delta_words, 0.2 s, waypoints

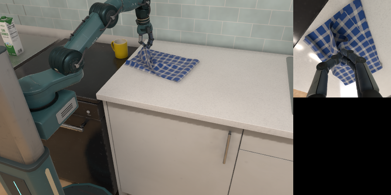R -21 552 1222, 8 99 9, 88 -12 46, 0, tips 0 -6 123, 10 3 124, -10 3 124. Camera 699, -2 58 81, 100 4 0

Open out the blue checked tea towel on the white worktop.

R right 35 up 16 near 1 tipaway 5 cw 7 tipright 4t500529480i500476485m500476486
